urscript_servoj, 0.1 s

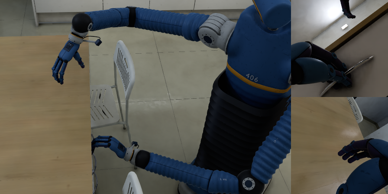R joints -6 73 36 114 73 -79 14, 572 -664 299, 0 0 -100, 100 0 0, 116, tips 15 -27 139, 23 111 142, 6 111 142, -11 111 137. L joints 58 0 -89 76 -98 -33 146, 668 -452 45, 47 -82 -31, -16 27 -95, 0, tips 15 -37 145, 23 -49 142, 5 -44 141, -11 -45 137. Torso joints 230. Camera 1455 375 1431, -59 -42 -69, -62 79 5
servoj([-0.1026, 1.2721, 0.6264, 1.9939, 1.2731, -1.3804, 0.2393]) # right
rq_move(0) # right
set_thumb([0.015, -0.027, 0.139]) # right
set_index([0.023, 0.111, 0.142]) # right
set_middle([0.006, 0.111, 0.142]) # right
set_ring([-0.011, 0.111, 0.137]) # right
servoj([1.0143, 0.0057, -1.5486, 1.3197, -1.7085, -0.5767, 2.5535]) # left
rq_move(255) # left
set_thumb([0.015, -0.037, 0.145]) # left
set_index([0.023, -0.049, 0.142]) # left
set_middle([0.005, -0.044, 0.141]) # left
set_ring([-0.011, -0.045, 0.137]) # left
set_torso([0.230])

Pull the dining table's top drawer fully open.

servoj([-0.1031, 1.2713, 0.6272, 1.9946, 1.2724, -1.3811, 0.2392]) # right
servoj([1.0077, 0.0188, -1.5437, 1.3443, -1.7005, -0.5715, 2.5336]) # left
set_thumb([0.017, -0.064, 0.139]) # left
set_index([0.019, -0.033, 0.134]) # left
set_middle([0.005, -0.039, 0.138]) # left
set_ring([-0.010, -0.041, 0.135]) # left
